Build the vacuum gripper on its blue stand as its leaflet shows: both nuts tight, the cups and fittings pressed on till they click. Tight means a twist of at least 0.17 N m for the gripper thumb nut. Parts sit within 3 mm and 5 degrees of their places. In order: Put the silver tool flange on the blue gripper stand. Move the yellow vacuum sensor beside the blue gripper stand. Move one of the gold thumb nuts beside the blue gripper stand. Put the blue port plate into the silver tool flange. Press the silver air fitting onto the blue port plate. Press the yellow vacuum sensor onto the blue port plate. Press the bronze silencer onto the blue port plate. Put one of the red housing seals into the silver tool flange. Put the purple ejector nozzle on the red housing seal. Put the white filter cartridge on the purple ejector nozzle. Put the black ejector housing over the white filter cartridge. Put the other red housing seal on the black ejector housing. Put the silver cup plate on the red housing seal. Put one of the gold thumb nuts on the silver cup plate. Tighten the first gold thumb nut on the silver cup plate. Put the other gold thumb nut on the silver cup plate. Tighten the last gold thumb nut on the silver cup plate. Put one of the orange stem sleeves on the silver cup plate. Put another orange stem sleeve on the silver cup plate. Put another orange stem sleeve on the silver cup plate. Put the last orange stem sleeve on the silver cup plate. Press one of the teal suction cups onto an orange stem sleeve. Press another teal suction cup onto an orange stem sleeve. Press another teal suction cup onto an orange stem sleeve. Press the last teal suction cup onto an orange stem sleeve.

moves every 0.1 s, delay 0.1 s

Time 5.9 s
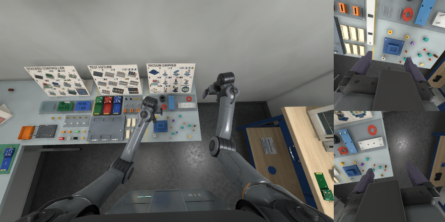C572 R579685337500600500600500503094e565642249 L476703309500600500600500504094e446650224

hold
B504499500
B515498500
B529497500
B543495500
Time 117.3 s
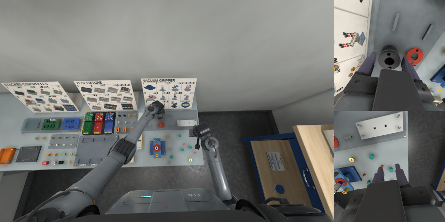C571 R547713276500600501600500503035e564651187 L483741320501600500511500401073e448643249

L500501499
L500500500500500501473
hold
hold
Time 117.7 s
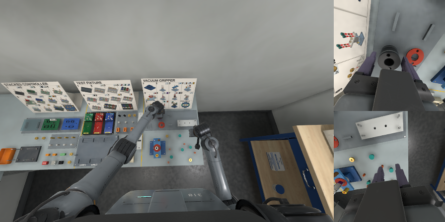C571 R547713276500600501600500503035e564651187 L483741320500600500511500401072e448643249

L500500500
hold
hold
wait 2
L501494500
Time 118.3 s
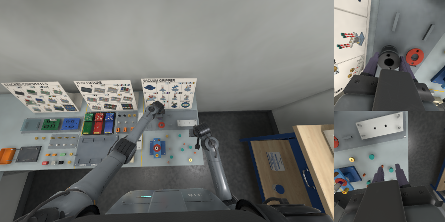C571 R547713276500600500600500503035e564651187 L483741320500600500511500401057e448643249

L500486499
L499480493500502499500
L498476484500504500500
L498473473500504500500
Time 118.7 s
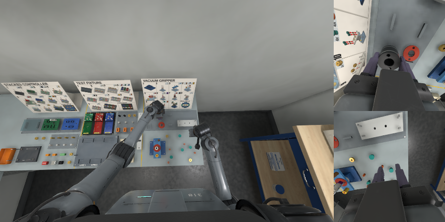C571 R547713276500600500600500503035e564651187 L483733317500600501508501400057e444647241

L499471466500505500500
L498474461500506500500
L498476459499506500500
L497477457499506500500
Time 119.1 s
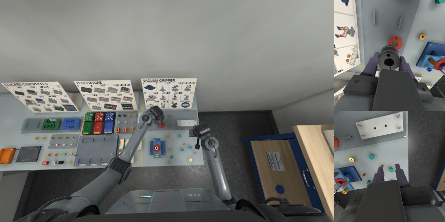C571 R547713276500600500600500503035e564651187 L482721300501600501500501400057e441653222

L498478456500506500500
L498479455500506500500
L497479455499506500500
L497480455499506500500
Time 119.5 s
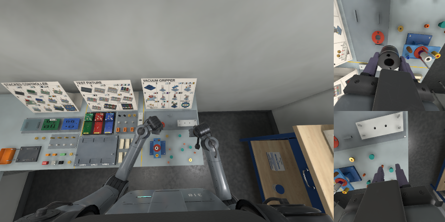C571 R547713276500600500600500503035e564651187 L481711281501600501491501400057e439654202

L498482456499505501500
L498484457499505501500
R500500500 L498486460500505500500
L498490464500505500500
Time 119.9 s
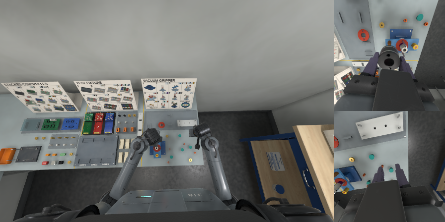C571 R547713276500600500600500503035e564651187 L480703262500600501483501401057e435652186

L499493469499504500500
L500501479
L500509488500501500500
L500511495
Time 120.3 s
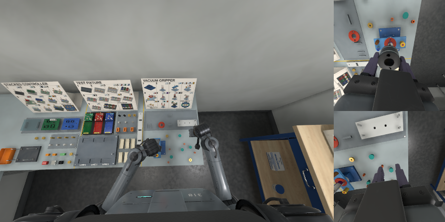C571 R547713276500600500600500503035e564651186 L479704252500600501479501402057e428650180

L500509499
L500505500
hold
hold
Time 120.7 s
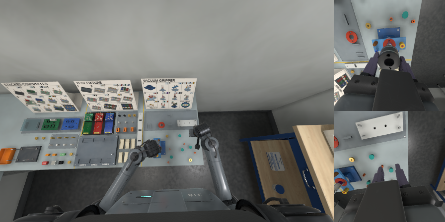C571 R547713276500600501600500503035e564651186 L479706251500600501479501402057e426650181

hold
L501502501500501500500
L501504501
L501504501500501500500
L501504501
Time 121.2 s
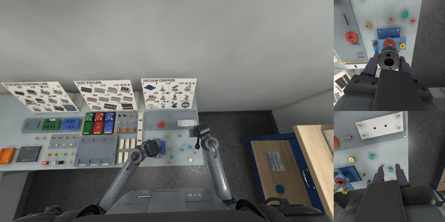C571 R547713276500600501600500503035e564651186 L479708252500600500478500402057e426650182

L500503501
L500503501
L500502500
hold
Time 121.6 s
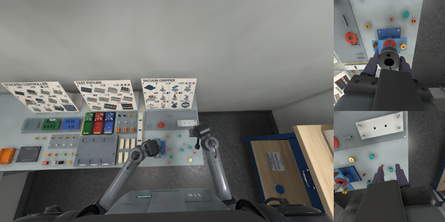C571 R547713276500600501600500503035e564651186 L480709252500600501477501403057e425650183

hold
hold
L499504500
L499509500
L500510500
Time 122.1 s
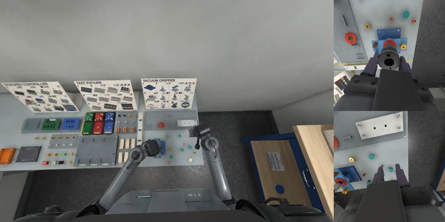C571 R547713276500600500600500503035e564651186 L479711252500600500477500403057e424650184

L500508500
L500506501
L501504501
L501502500
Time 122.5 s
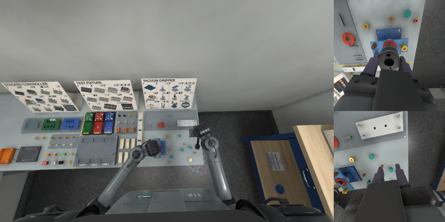C571 R547713276500600501600500503035e564651186 L480714252500600500477500403057e422650186

hold
hold
hold
L500504500
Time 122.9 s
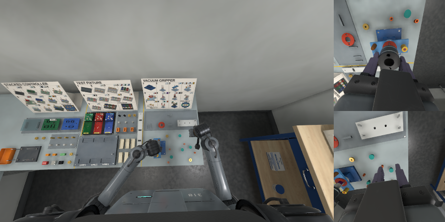C571 R547713276500600500600500503035e564651186 L480714252500600500477500403057e422650186

L500508500
L500513500
L500518499
L499518499
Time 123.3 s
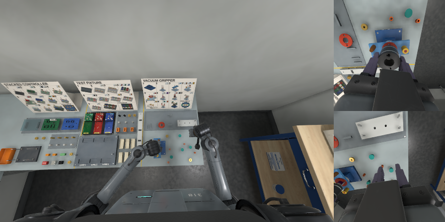C571 R547713276500600501600500503035e564651186 L480720252500600501477501403057e418651190

L500515500
L500511500
L500507500
L500504500
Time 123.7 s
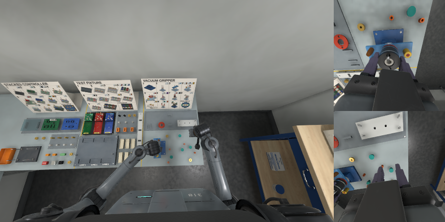C571 R547713276500600501600500503035e564651186 L479726252500600500477501403057e416651194

hold
hold
L499501500500500500514
L499501500500500500513
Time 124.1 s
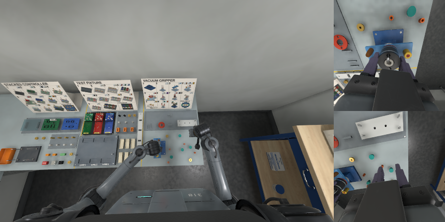C571 R547713276500600500600500503035e564651186 L480726252500600500477500403057e416651193

hold
hold
hold
hold
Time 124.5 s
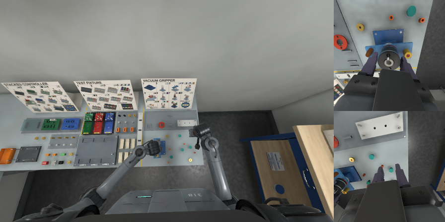C571 R547713276500600500600500503035e564651186 L479726252500600500477500403070e416651194

hold
hold
L501497501
L501491501
L501484500
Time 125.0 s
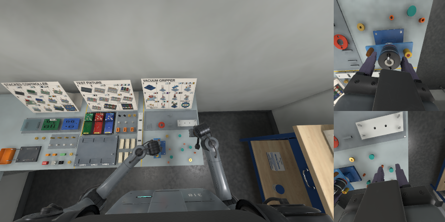C571 R547713276500600501600500503035e564651186 L479724252500600500477500403070e417651193

L501477499
L502475503500499500500
L502475509500498501500
L504481521501495502500
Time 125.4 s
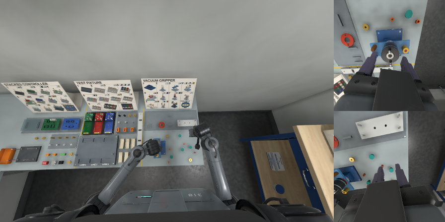C571 R547713276500600500600500503035e564651186 L480714254500600500479500402070e424651187

L507489535502491504500
L508499545502489505500
L510509546502489505500
L510516543502489505500
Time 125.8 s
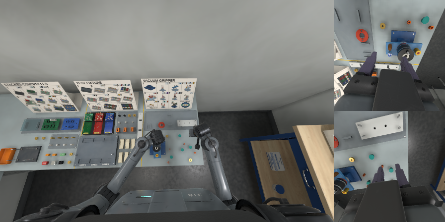C571 R547713276500600501600500503035e564651186 L484713271493600503494502400070e431654202

L509521542502488505500
L509525540501488504500
L509528538501488505500
L507530534501489505500
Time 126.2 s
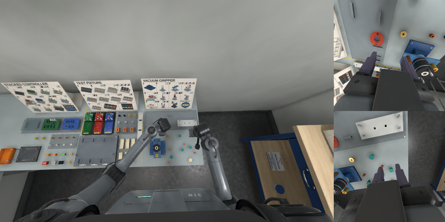C571 R547713276500600501600500503035e564651186 L488726291484599502514504401070e436653224

L504531529501490504500
L501530521501491503500
L500527514501492503500
L499522507501495502500
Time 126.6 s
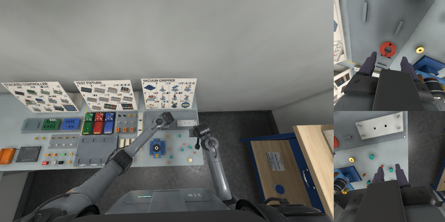C571 R547713276500600501600500503035e564651186 L489737299478598500526506404070e444649238

L498515503500498501500
L497509500
hold
hold
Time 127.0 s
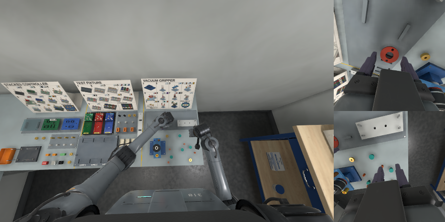C571 R547713276500600501600500503035e564651186 L488742300477597500528506404070e446647241

hold
hold
L499506499
L498511499
L498511500
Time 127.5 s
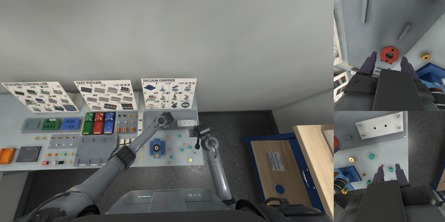C571 R547713276500600500600500503035e564651186 L487744300477597500528506404070e447647241

L498508500
L499505499
hold
hold
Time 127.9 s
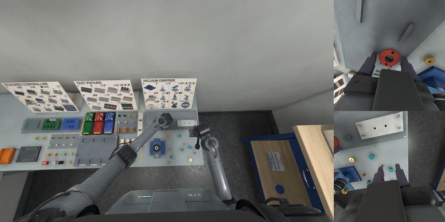C571 R547713276500600500600500503035e564651186 L487747300477597500528506404070e448647242

L500500500500500500476
L500500500
hold
hold
hold
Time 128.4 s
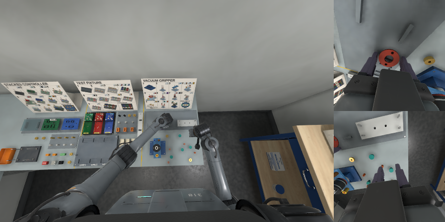C571 R547713276500600501600500503035e564651186 L487747300477597500528506404057e448646242

hold
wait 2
L501497500
L501493500
L502489500500500499500
